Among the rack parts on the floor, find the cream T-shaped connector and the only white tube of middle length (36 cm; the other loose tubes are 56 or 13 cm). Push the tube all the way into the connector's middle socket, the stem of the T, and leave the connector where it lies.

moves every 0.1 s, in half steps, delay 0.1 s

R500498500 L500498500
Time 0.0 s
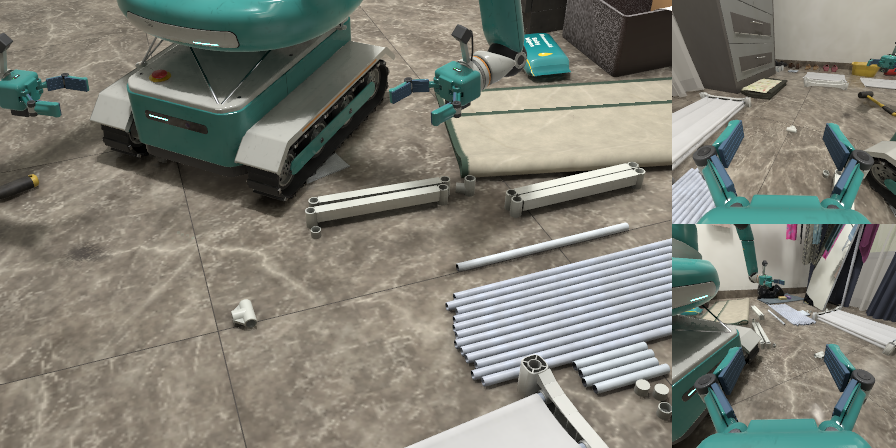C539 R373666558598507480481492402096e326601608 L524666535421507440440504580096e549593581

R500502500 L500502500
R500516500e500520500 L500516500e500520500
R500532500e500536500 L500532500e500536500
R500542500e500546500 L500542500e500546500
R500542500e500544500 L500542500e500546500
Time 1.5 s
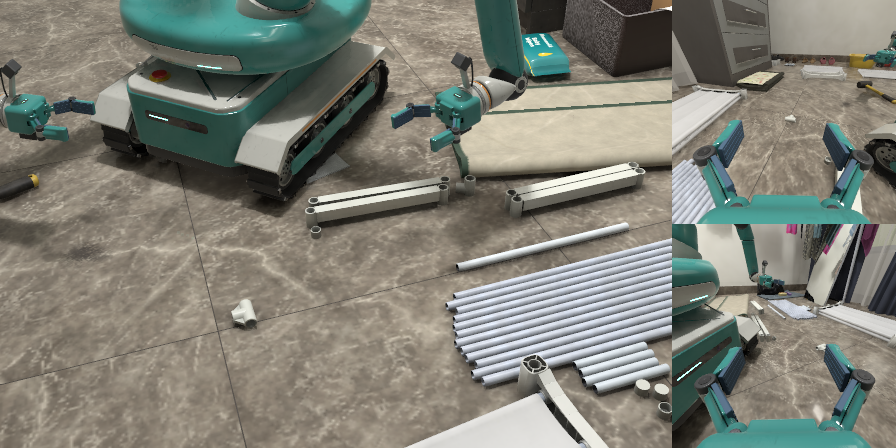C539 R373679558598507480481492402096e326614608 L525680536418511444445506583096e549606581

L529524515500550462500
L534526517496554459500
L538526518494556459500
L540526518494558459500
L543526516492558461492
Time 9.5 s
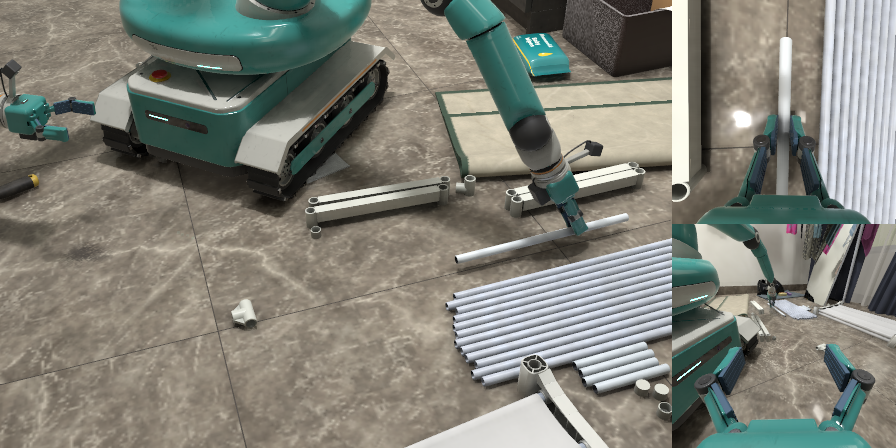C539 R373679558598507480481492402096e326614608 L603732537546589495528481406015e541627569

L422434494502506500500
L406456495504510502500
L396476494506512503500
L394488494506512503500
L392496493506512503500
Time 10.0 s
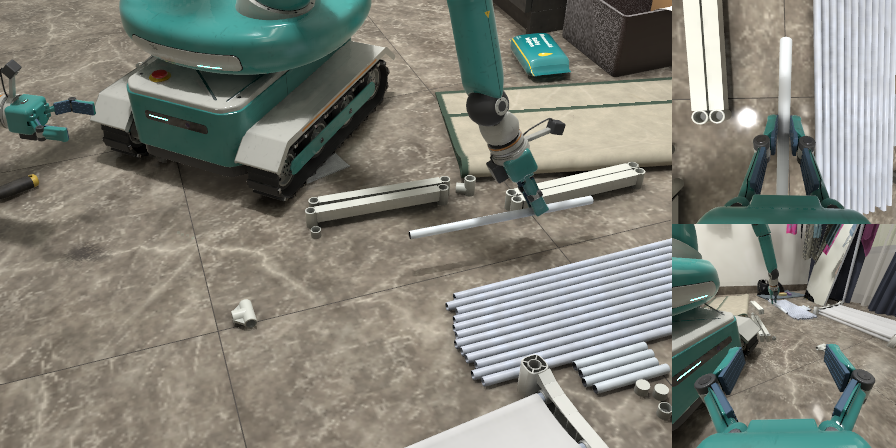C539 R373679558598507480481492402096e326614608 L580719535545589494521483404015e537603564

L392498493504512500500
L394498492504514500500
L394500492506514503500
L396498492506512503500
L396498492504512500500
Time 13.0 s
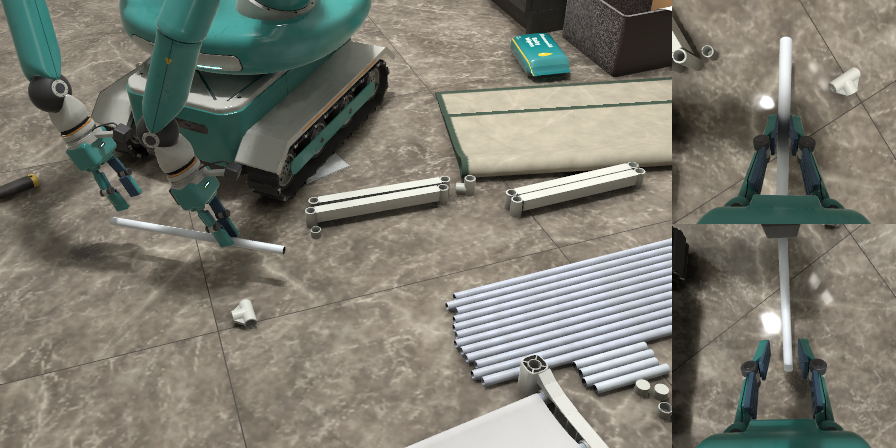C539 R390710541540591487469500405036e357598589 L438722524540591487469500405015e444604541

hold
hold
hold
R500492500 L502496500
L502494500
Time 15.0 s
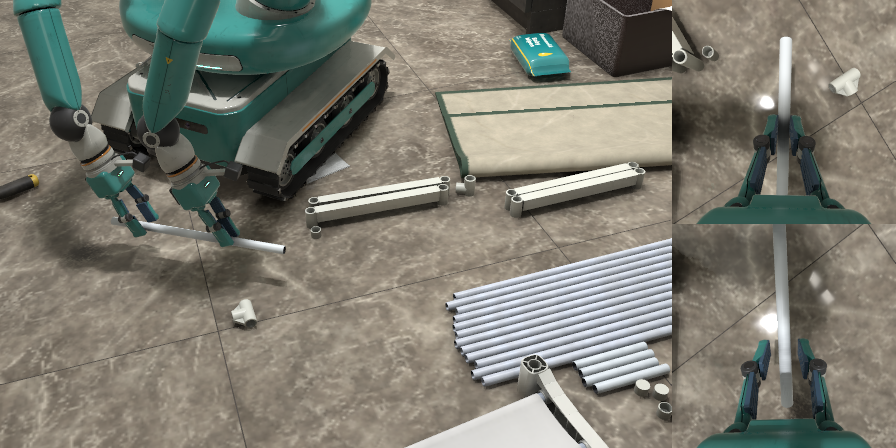C539 R396724538540591487468500405036e363611585 L439722524540591487469500405015e445604541

R500496500500500500500
hold
hold
hold
hold
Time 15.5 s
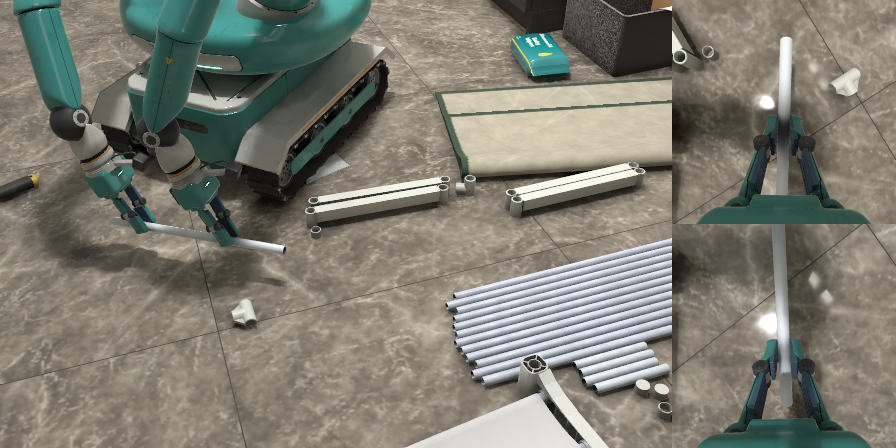C539 R396724538540591487469500405015e363611585 L439722524540591487469500405014e445604541

hold
L500496500500500500521
hold
hold
hold
hold
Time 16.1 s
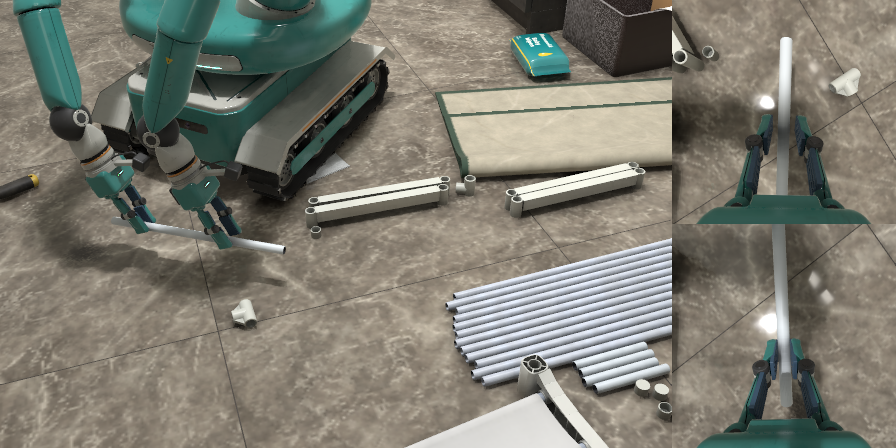C539 R396724538540591487468500405015e363611585 L439722524540591487469500405035e445604541

hold
L500488500
L502462498
L507440495498494502500
L513436491500474504500
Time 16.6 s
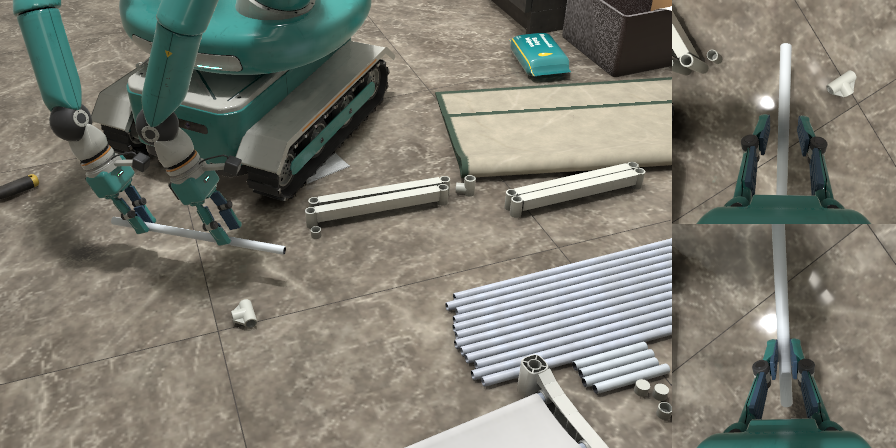C539 R396724538540591487469500405015e363611585 L439716524540591487470499405036e446598541

L517448490501452508503
L519460488501438510500
L521468486499432510507
L524474484499430510500
L526478482499430510504
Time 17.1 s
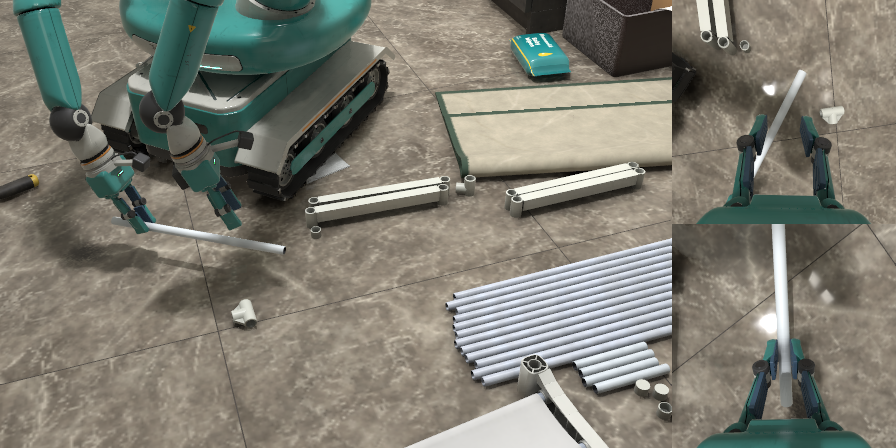C539 R396724538540591487468500405015e363611585 L444706520533594507524499403043e456590540

L528482483499430508500
L528486481499430508504
L528492481499432508500
L528494481499432506504
L528496479500430504500
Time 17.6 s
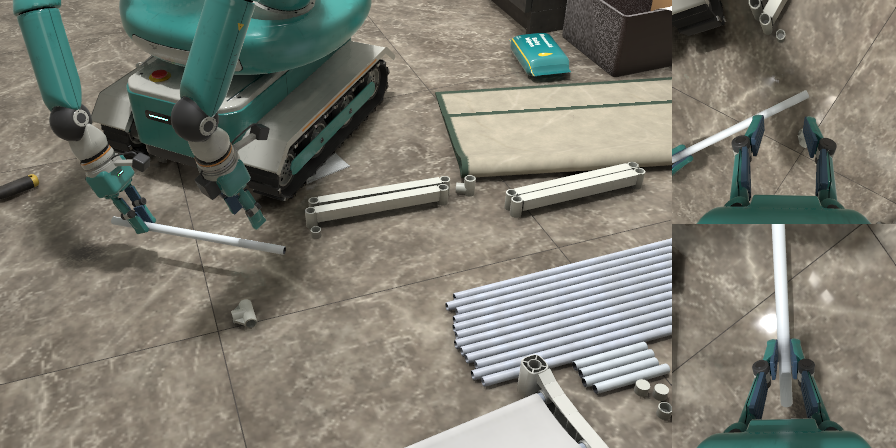C539 R396724538540591487468500405015e363611585 L452703515516596523578502437054e468591538

L528498479500430504504
L528500479499430506500
L528500477499430506505
L526502476502432504500
L524504476502432504504
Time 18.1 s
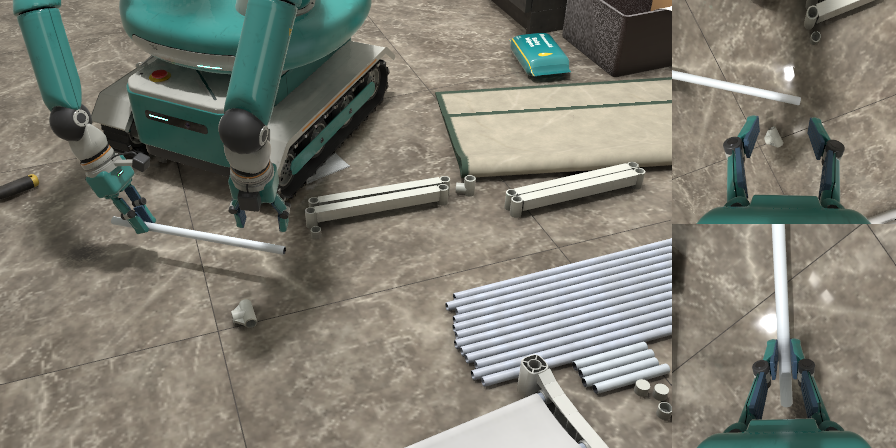C539 R396724538540591487468500405015e363611585 L459704510497596527600505492063e478593537

L522506476502432504500
L521508474504430502504
L517512474504430502500
L513516473504432504500
L505520472504432504500
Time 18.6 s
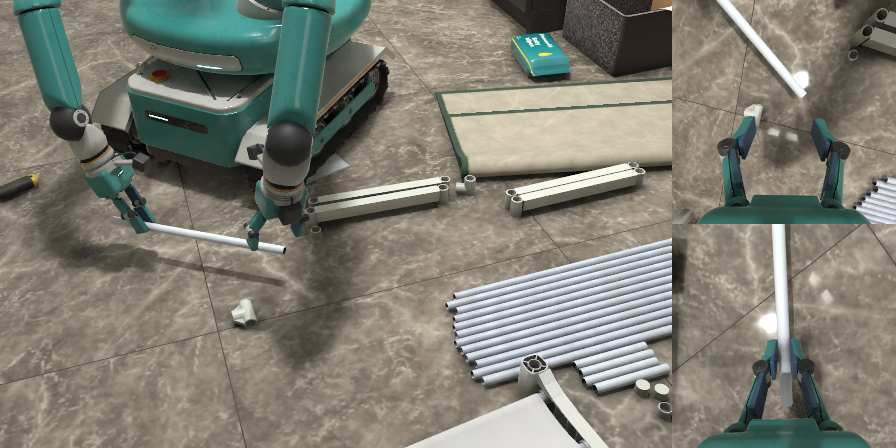C539 R396724538540591487468500405015e363611585 L464707503478595522584507553070e487598537

L496526478504430504500
L488526481504430504500
L481526484506432505504
L479524486505432507500
L479524488503432506500
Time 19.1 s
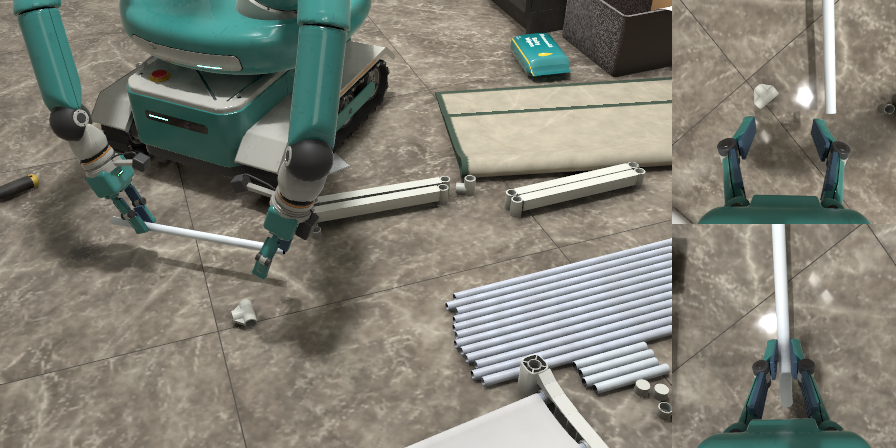C539 R396724538540591487468500405015e363611585 L461715497464593508535505594070e491604537

L481524488505432507500
L481524490505436507497
L485520490503446506500
L485520490504460504500
L485522492502478502500
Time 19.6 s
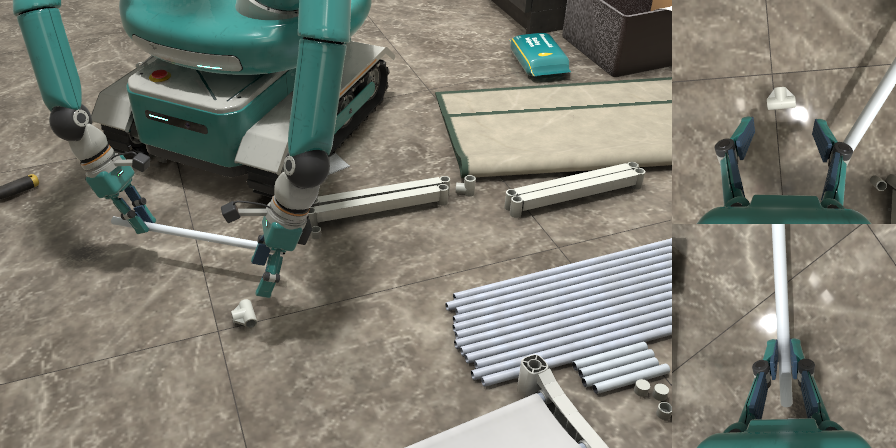C539 R396724538540591487468500405015e363611585 L456723494460591490476500597071e491609536

L484522494
L490514497
L494506497
hold
hold
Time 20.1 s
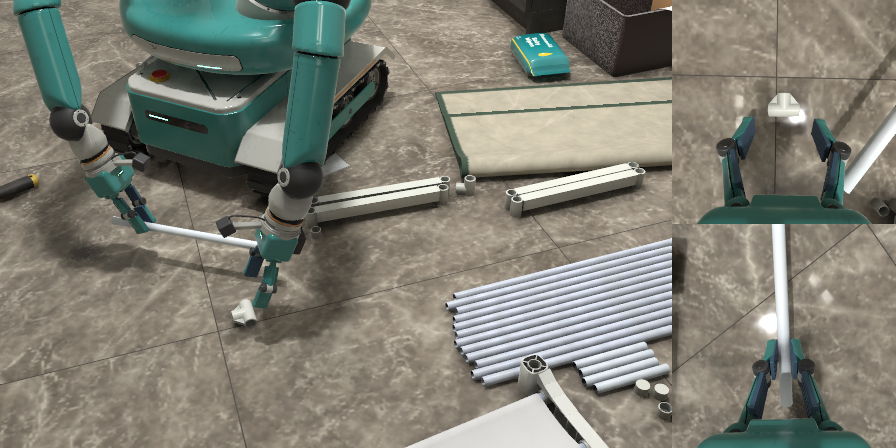C539 R396724538540591487468500405015e363611585 L454727493460591488473500596072e489612536

hold
L492514499
L486534497500498502500
L482546496
L484542494500498500500
L486532495500498500500
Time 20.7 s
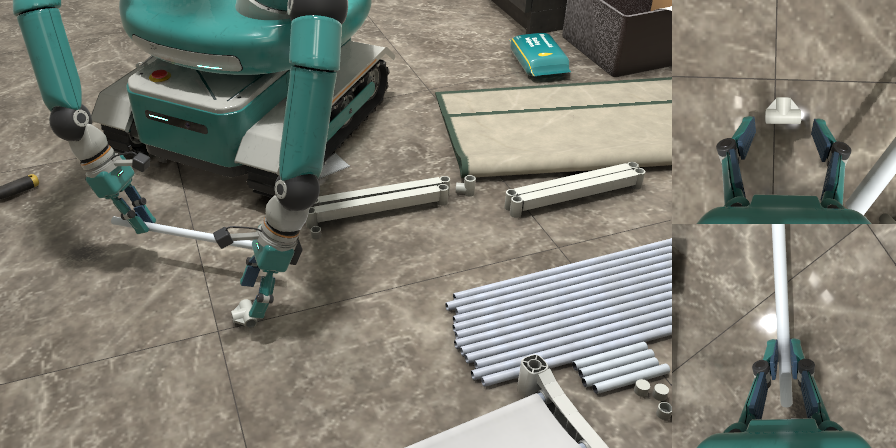C539 R396724538540591487468500405015e363611585 L451733492459591488472500596071e487620536

L490522497
L494510499
hold
hold
L502496498500500500460
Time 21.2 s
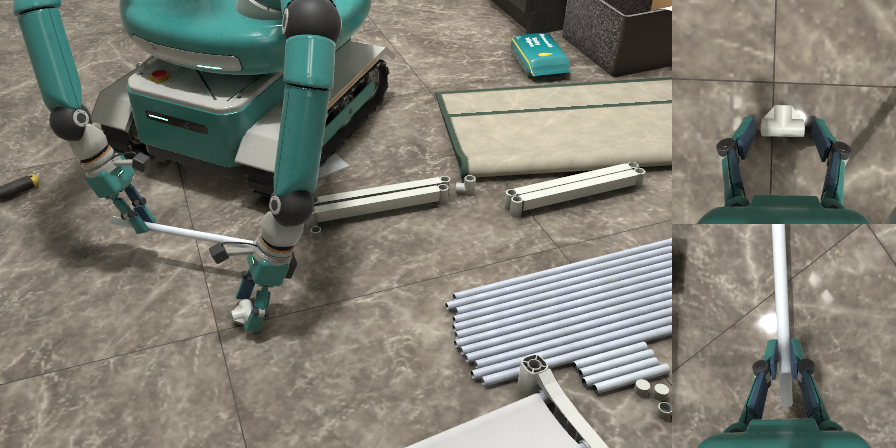C539 R396724538540591487468500405015e363611585 L449740492459591488471500596072e484626536

L500496498500500500460
L500496500500500500460
L500496500500500500460
L500496500500500500460
L500496500500500500490
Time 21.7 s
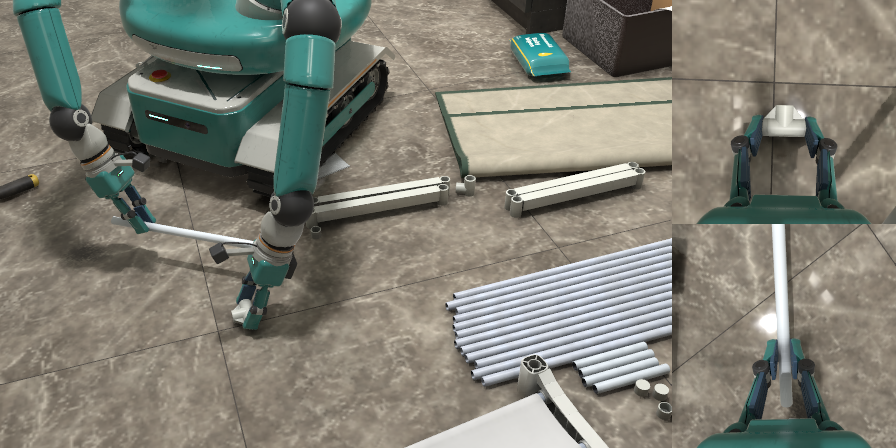C539 R396724538540591487468500405015e363611585 L449740492459591488472500596051e484626536

L500496500500500500490
L500496500500500500490
hold
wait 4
L508474505
L519452512498504498500
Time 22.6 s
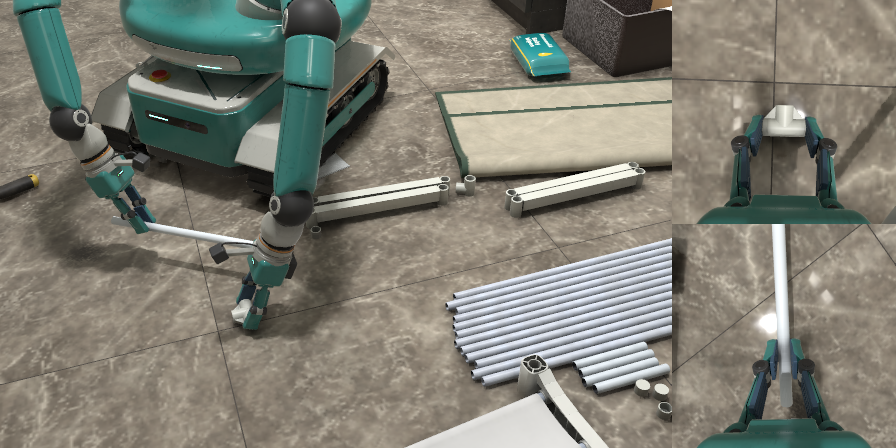C539 R396724538540591487468500405015e363611585 L449739492459591488472499596051e484626536

L540442520499516490500
L560450528500530482500
L574458527500536476500
L582466528501536474500
L585472531501536474500
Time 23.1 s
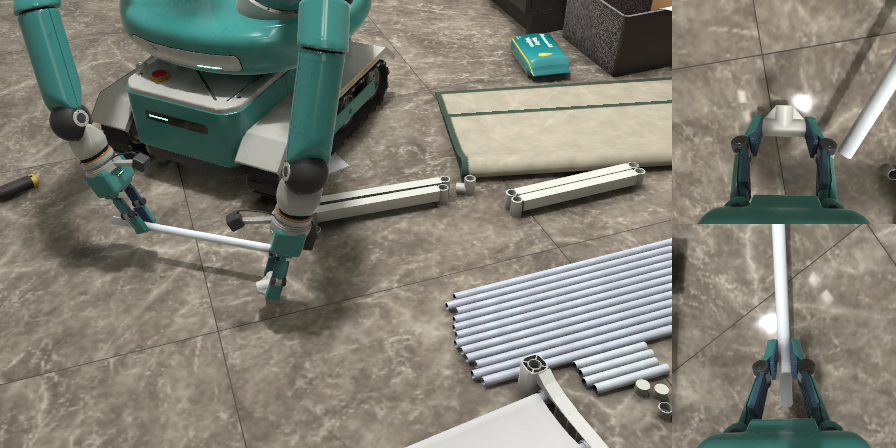C539 R396724538540591487468500405015e363611585 L463727498470595494493504600051e491611536

L585474531500538476500
L577472536500538476500
L560472544500534476500
L516478544502528480500
L474488536501520486500
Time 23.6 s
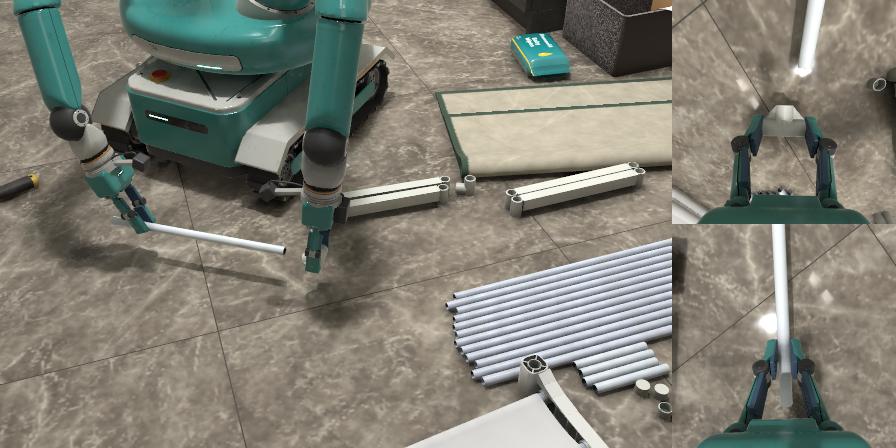C539 R396724538540591487468500405015e363611585 L482720508490599500525502597051e498600539

L457494524501510492500
L464496515
L481496508
L492496503
L498496502500500500500
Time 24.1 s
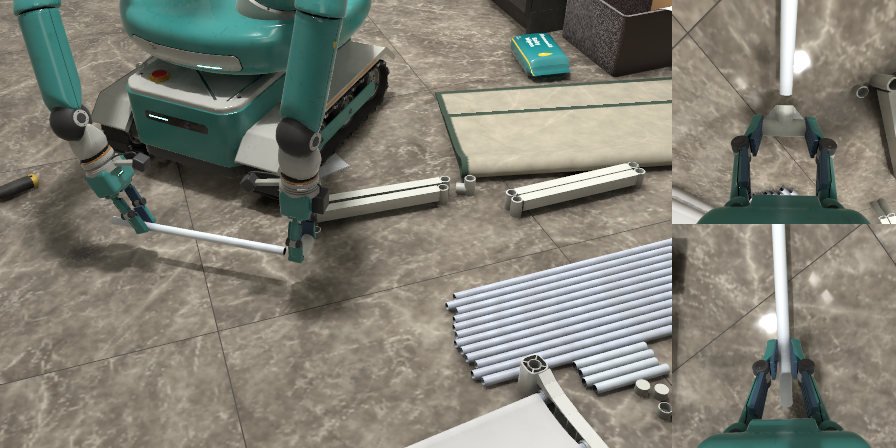C539 R396724538540591487468500405015e363611585 L474720512495600502532500595051e492596538

hold
hold
hold
L496500502
L492502503
L492502503
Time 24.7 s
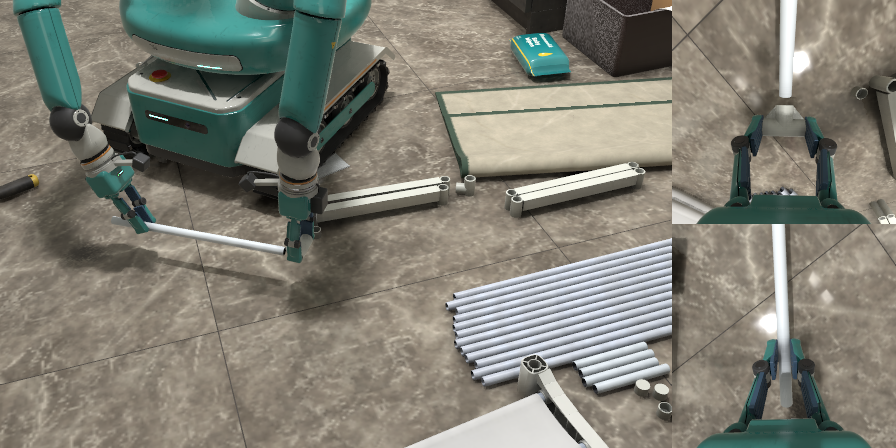C539 R396724538540591487468500405015e363611585 L473720513495600502532500595051e492596538

L492500503
L492500503
L494500503
L498502502
L500502500502502502500
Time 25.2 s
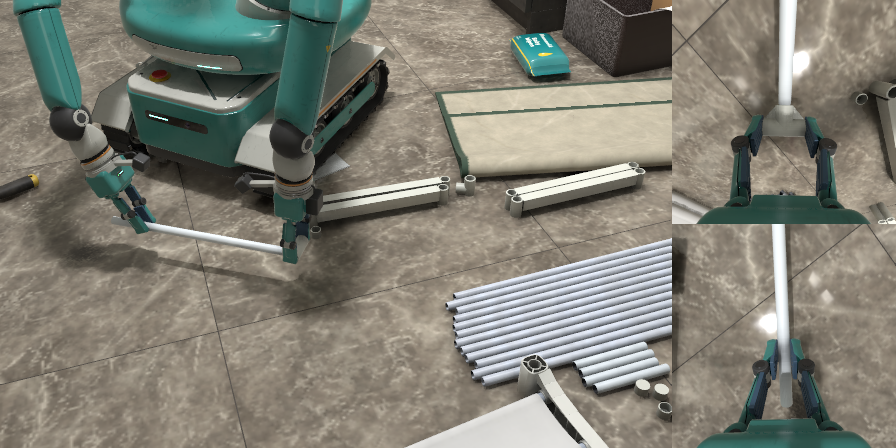C539 R396724538540591487468500405015e363611585 L471721513495600502532500595051e490598538

L502502498502500504500
L502502498501500506500
L500502500503500510500
L498502502505500515500
L496502504506500517500
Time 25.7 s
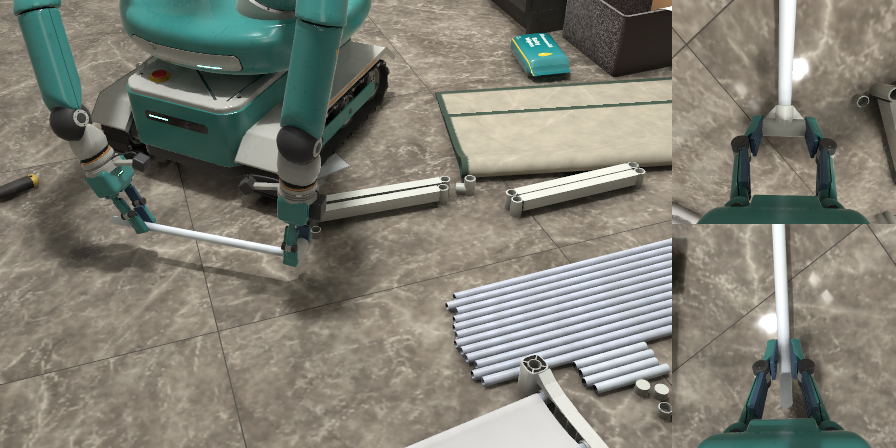C539 R396724538540591487468500405015e363611585 L471723513489599504532500595051e492599538

L494502501506500519500
L494502501508500523500
L494500503508500523500
L492500503506500523500
L492500503506500521500
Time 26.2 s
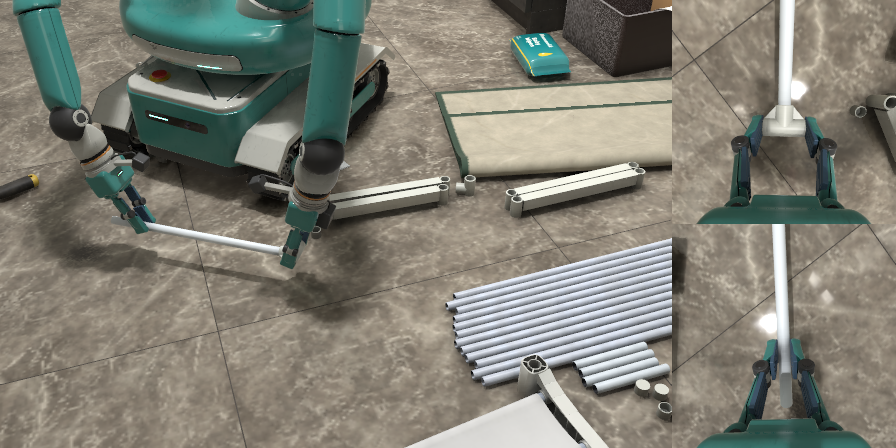C539 R396724538540591487469500405015e363611585 L470724514471595510532499595051e497604538

L492498503504500517500
L494496501503500512500
L496496502
hold
hold
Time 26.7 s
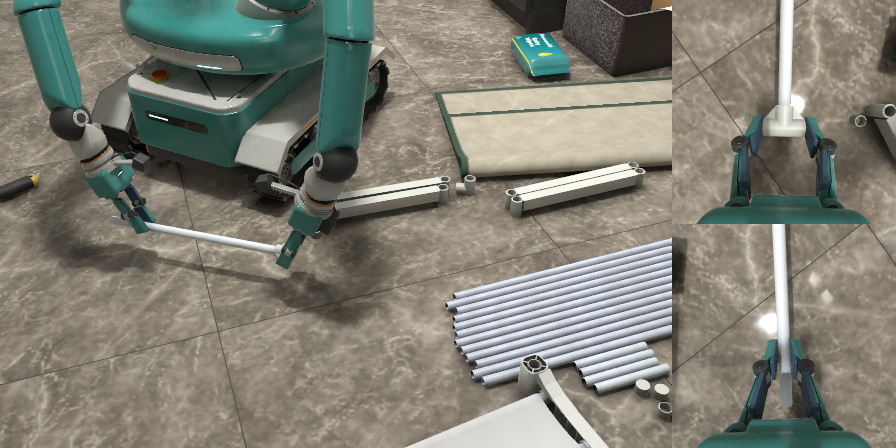C539 R396724538540591487469500405015e363611585 L468724514460591513532500595051e499607539

R500518500 L500520502
R500542500 L500542502500500502500
R502554502 L500554502
R500550500 L498548500500500500500
R500536500 L498536500
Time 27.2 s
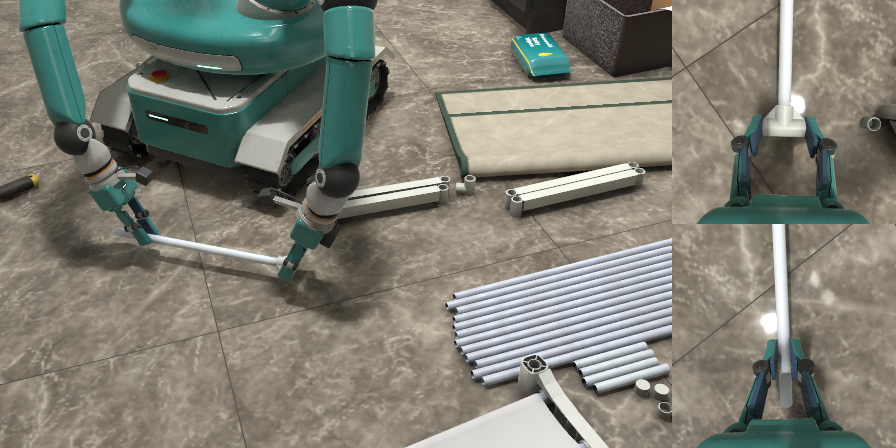C539 R396733538540591487469500405015e363619585 L468733514460590514532500595051e499615538

R500522500 L500522500
R502510498 L500510500
R502506498 L500508500
R500502500
hold
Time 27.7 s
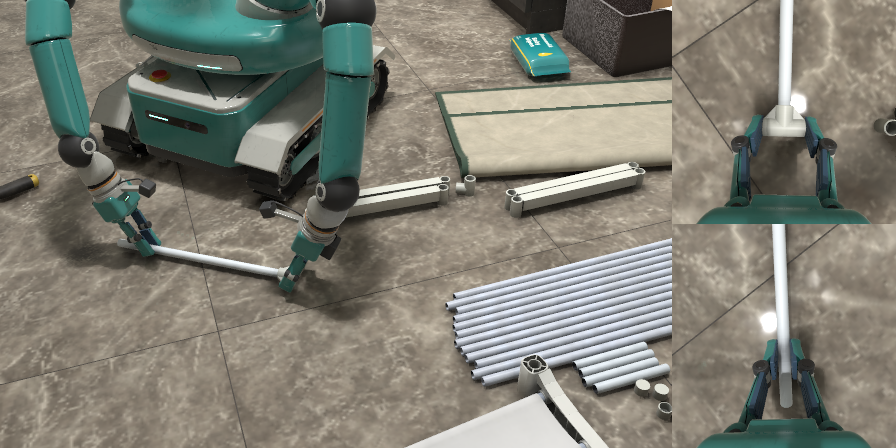C539 R396738538540591487469500405015e364626586 L468739514460591514532500595051e498622539

hold
hold
R502496500500500500515 L500496500500500500515
L500496500500500500512
hold
hold
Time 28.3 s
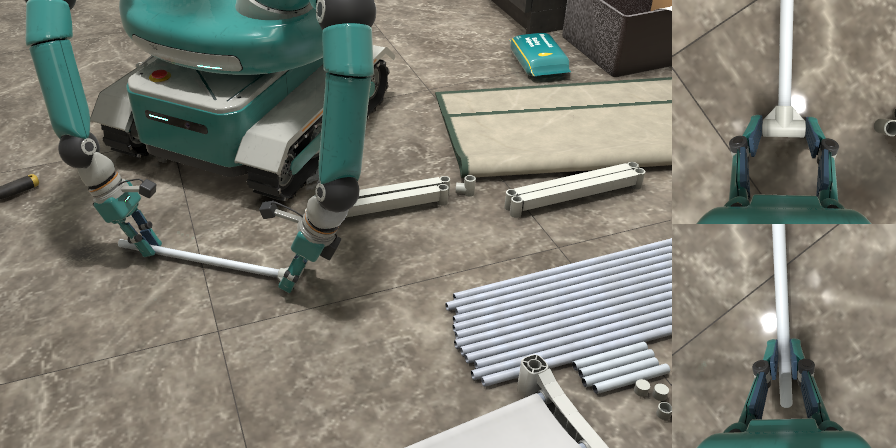C539 R396739538540591487469500405017e364626586 L468739515460591514532500595059e498622539

hold
hold
R490496503 L508496497
R471496509 L525496490
R450494515 L535494487
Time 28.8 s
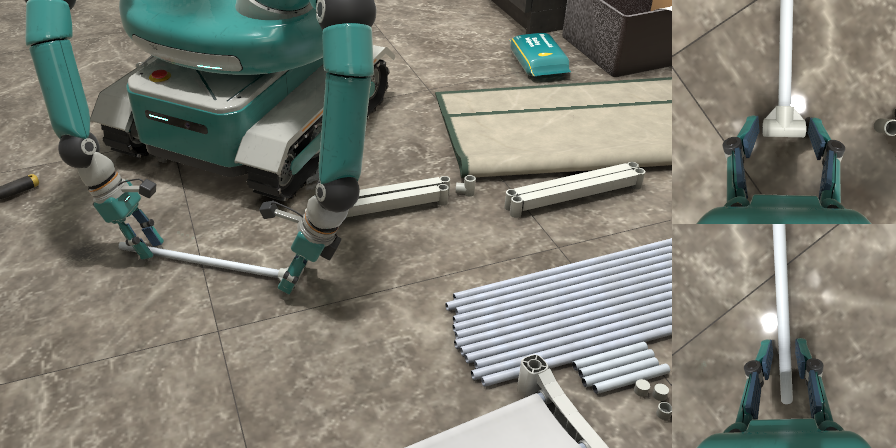C539 R396739538540591487469500405030e364626586 L469739514460591514532500595063e498622539

R438494522 L535494489
R433494524 L525496492500500500460
R437498524
R446498519 L498498500
R458502516 L496498502
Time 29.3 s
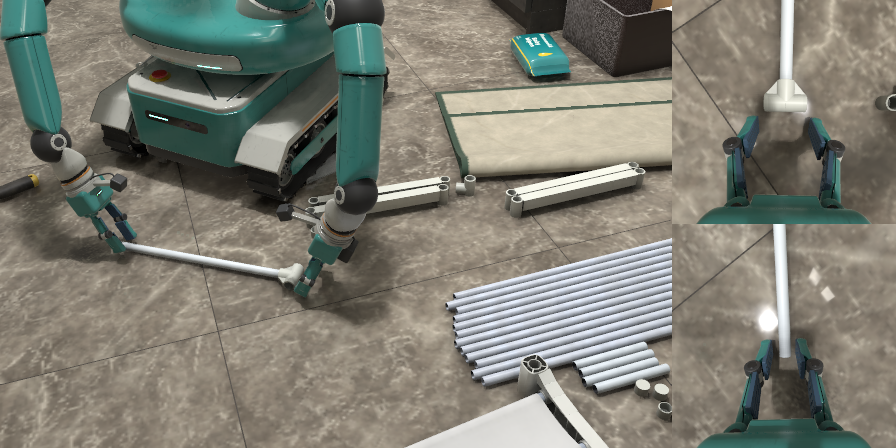C539 R380738543540591486468500405030e352625590 L476739512460591514532500595063e501624540

R473502509 L496498502
R488500503
hold
R500496500
R500496500500500502470
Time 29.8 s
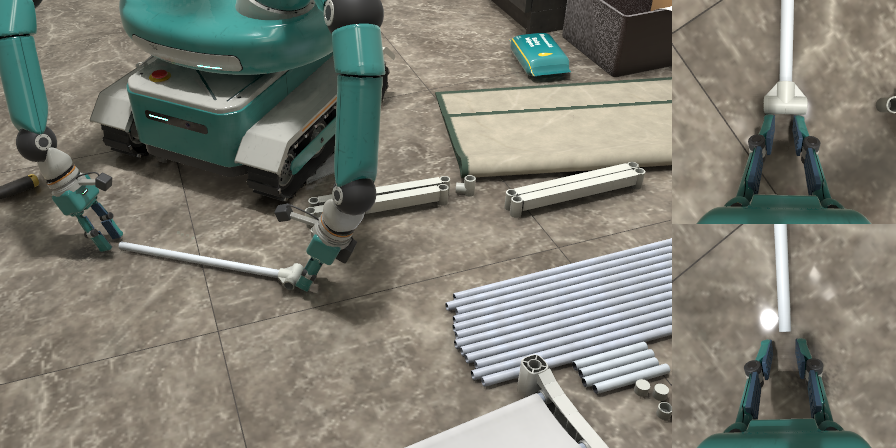C539 R374739546540591487469500405030e348626592 L475739512460591514532500595023e501624540

hold
hold
hold
hold
hold
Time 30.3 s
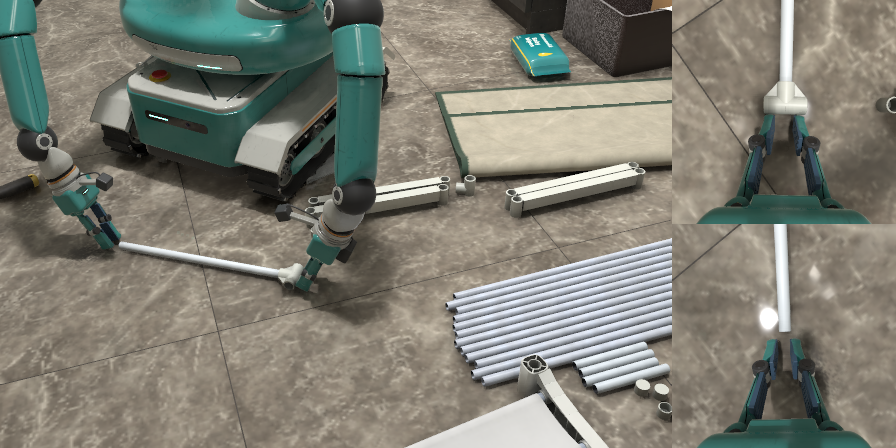C539 R374739546539591487469500405009e348625592 L475739512460591514532500595023e501624540

hold
hold
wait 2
R502496500
R506496499
R511496495
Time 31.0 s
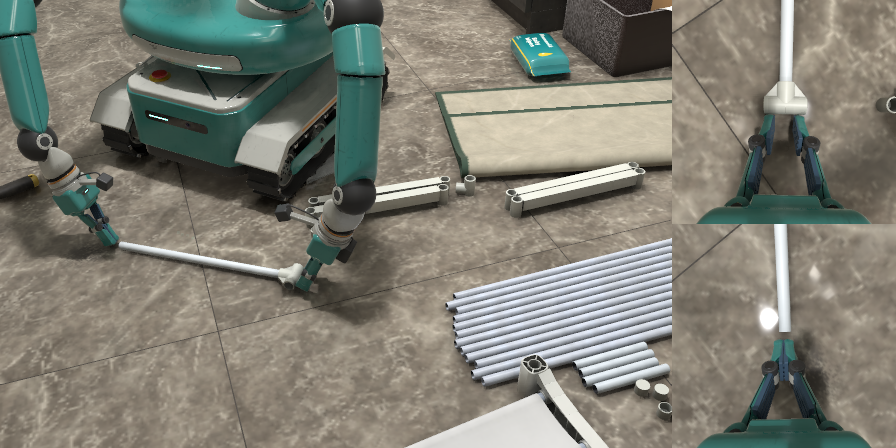C539 R374739546539591487469500405000e349625592 L475739512460591514532500595023e501624540

R513496495
R512496497
R510496497
R510496497
R513496495
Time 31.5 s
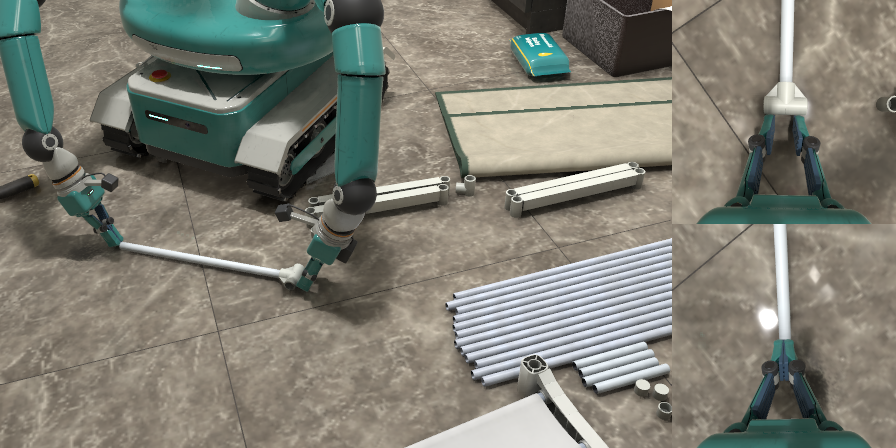C539 R377739545539591487469500405000e350625591 L476739512460591513532500595023e501624540

R516498498
R516498498500500498500
R518498498
R522498496
R524498496 L487498509
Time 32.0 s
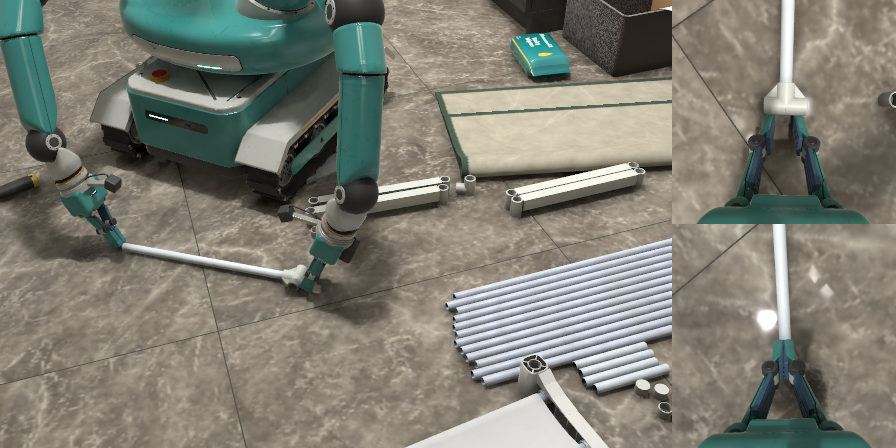C539 R378739544539591486468499405000e351625590 L477739511461591512532500595023e502623540

R524498496
R526500499
R500498500500500500500 L500498500500500500500
hold
hold
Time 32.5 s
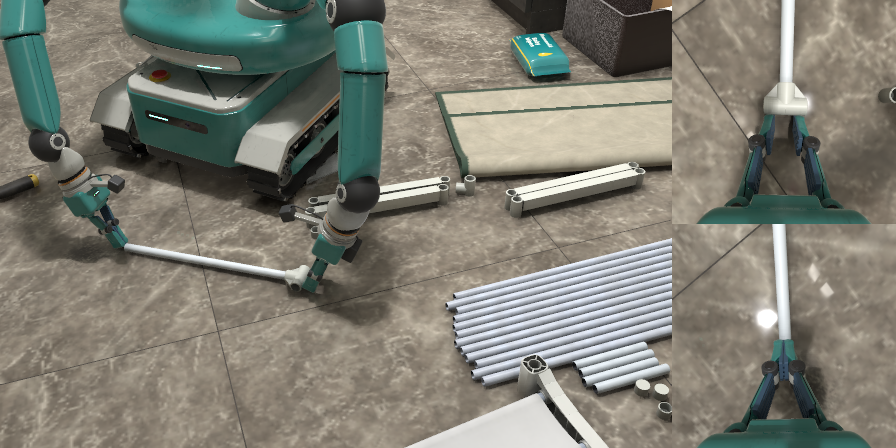C539 R379739543538592486468499405000e353624590 L478739510463592512531501595023e502623540

hold
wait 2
R498498502500500500514 L502496500500500500521
R494498503500500500526 L506496499500500500540
L506496497500500500540
R496496502 L504498498500500500537
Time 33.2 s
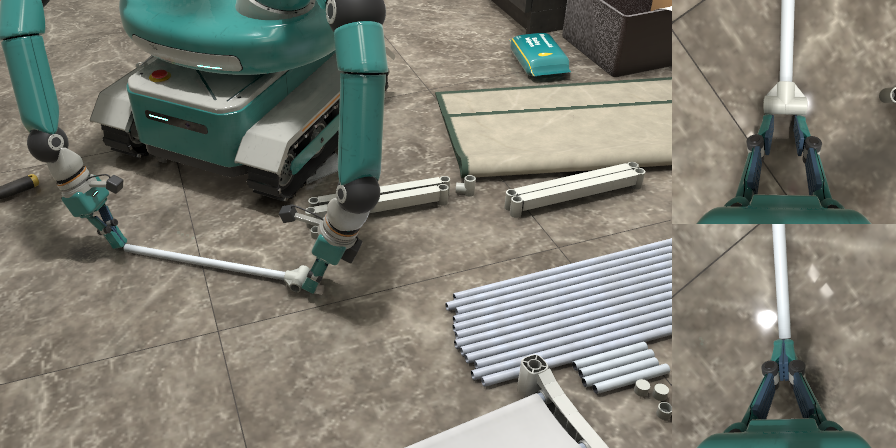C539 R378739543538591486468499405000e352625590 L479739510462592512531501595036e502623540

hold
R498496500 L502496500
hold
hold
hold
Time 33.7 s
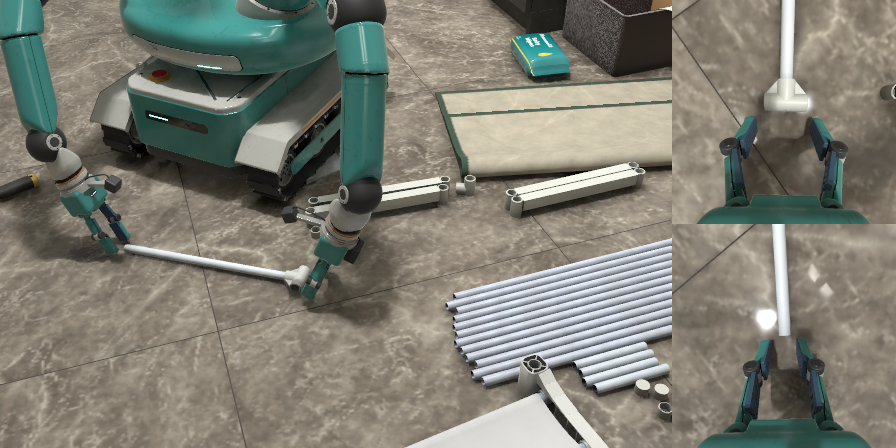C539 R378739543538591486468499405032e352625590 L479739510462592512531501595068e502623540

R502496498 L498496500
R515496495 L492496501
R529496491 L485498505
R539498488 L479498508
R542500486 L475498510
R540500486 L477496508
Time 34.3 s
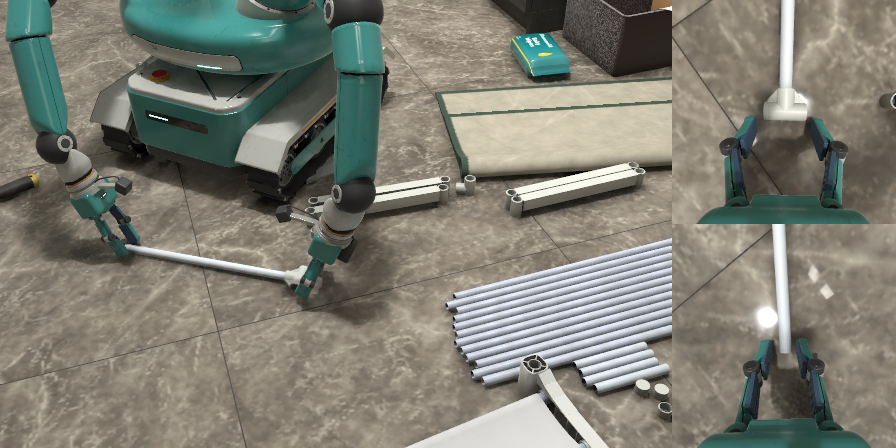C539 R386739541538591486468499405032e357626588 L475739512462592512532501595068e500623539

R533500489 L481496506
R519500494 L490496503
R506498497 L496496502
hold
R500496500500500500468 L500498500500500502460
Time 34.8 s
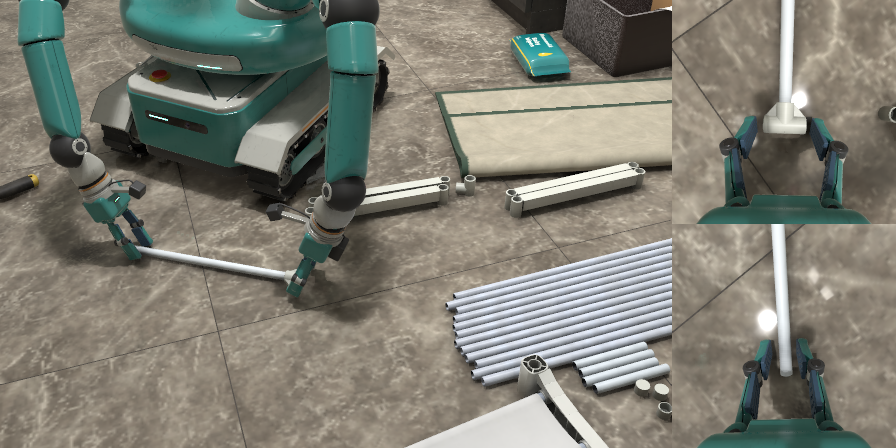C539 R390740539538592486468499405032e361626587 L472739512462592512531501595068e499622539

L500498500500500502460
L500496500500500500460
L500496500500500500460
R500498500 L500496500500500500460
L500496500500500500490
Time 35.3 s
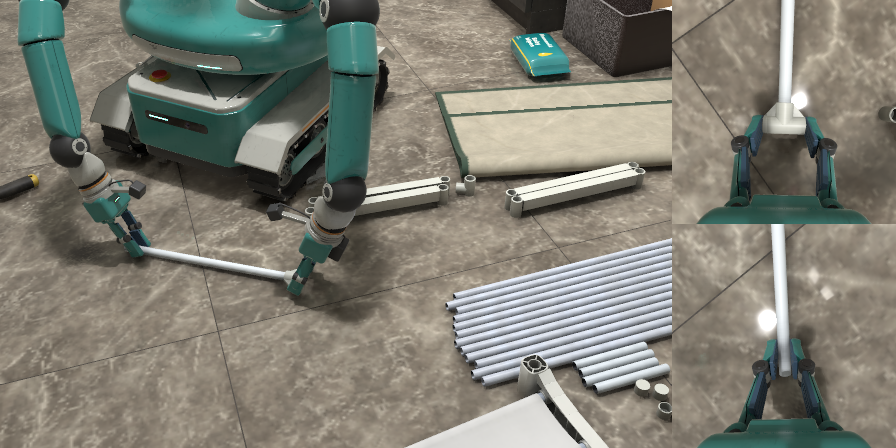C539 R390740539538592486468499405015e361626587 L472739512462592512531501595051e499622539

L500496500500500500490
L500496500500500500490
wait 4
L504496498
L508496497
L510496497
L511496495
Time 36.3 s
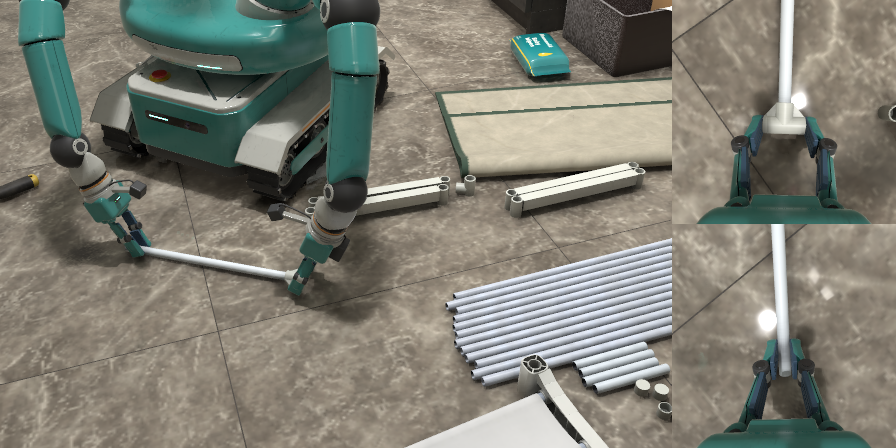C539 R391740539538592486468499405015e361626587 L473739512461591512532501595051e500622539

hold
hold
hold
L500494498
R496496500500500500525 L494494499
R496496502 L494496501
